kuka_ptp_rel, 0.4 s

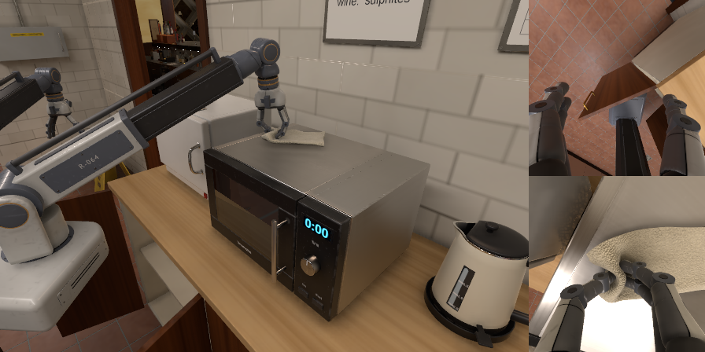R joints 59 114 267 3 -105 41, 403 -735 1209, 11 -10 -99, -17 -98 8, 2, tips 0 -8 145, 12 11 147, -12 13 145. L joints 0 105 234 0 -105 90, 683 170 1098, 0 0 -100, 0 -100 0, 126, tips 0 75 145, 12 -74 147, -12 -74 147. Torso joints 668. Camera -491 -765 1520, 89 6 -46, 6 -100 -1

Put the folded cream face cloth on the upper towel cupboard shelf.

R: PTP_REL {A1 0.13, A2 2.28, A3 2.1, A4 -0.87, A5 1.51, A6 -0.34}
R: GRIP(0.0)
